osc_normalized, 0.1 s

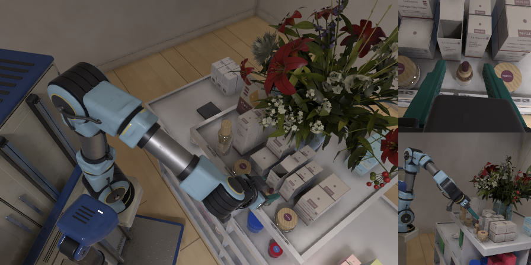R 192 -627 117, 51 -50 -70, -71 -70 -2, 49. Camera -168 -500 809, 59 12 -80, 20 -98 0

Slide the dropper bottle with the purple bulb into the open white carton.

[0.019, -0.025, -0.037, 0.000, 0.000, 0.000, 0.31]
